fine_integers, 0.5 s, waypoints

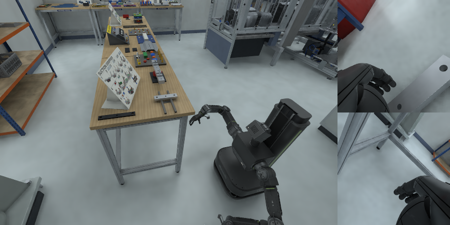R 360 -441 429, 0 0 -100, 100 0 0, 81, tips 13 -10 103, 18 89 104, 3 89 105, -11 90 102, -24 88 86. L 456 415 43, 0 -1 -100, -87 -50 1, 61, tips 13 -4 104, 18 -77 105, 3 -78 105, -11 -79 102, -23 -78 91. Base. Camera 908 569 1595, -19 -71 -67, -97 23 2
36018,-44094,42914,-22185,-22208,2,8060,1254,-1028,10332,1775,8899,10427,330,8948,10526,-1055,8990,10218,-2367,8784,8576,45621,41485,4261,27115,-15722,8,6123,1251,-366,10431,1782,-7707,10519,344,-7793,10531,-1076,-7857,10187,-2286,-7757,9076,0,0,0

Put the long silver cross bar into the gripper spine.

36023,-44095,42906,-22189,-22211,5,8060,1253,-1026,10332,1776,8898,10428,330,8947,10526,-1056,8989,10218,-2368,8783,8577,45915,42438,4192,27195,-15572,-28,6364,1264,-131,10400,1779,-7786,10497,341,-7771,10531,-1080,-7837,10189,-2321,-7940,9071,-7,21,1
